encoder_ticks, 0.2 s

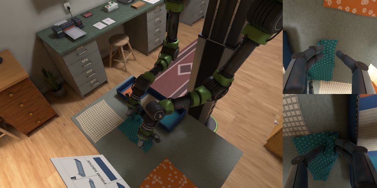R joints -13 -3 102 -14 -57 -161, 520 -146 43, 7 -1 -100, -100 6 -7, 29, tips 0 -24 145, 12 22 147, -12 22 147. L joints -20 17 83 -16 -63 -155, 614 53 76, 1 -1 -100, 100 3 1, 30, tips 0 24 146, 12 -23 147, -12 -23 147. Torso joints 703. Base. Camera 866 350 950, -41 -49 -77, -71 70 -7
1900,2013,3204,1891,1405,222,29,0,-24,145,12,22,147,-12,22,147,1819,2242,2993,1871,1337,279,30,0,24,146,12,-23,147,-12,-23,147,703,0,0,2048

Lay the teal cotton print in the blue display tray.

1900,2014,3205,1891,1403,222,31,0,-24,145,12,23,147,-12,23,147,1819,2242,2993,1871,1337,279,30,0,24,146,12,-23,147,-12,-23,147,703,0,0,2048
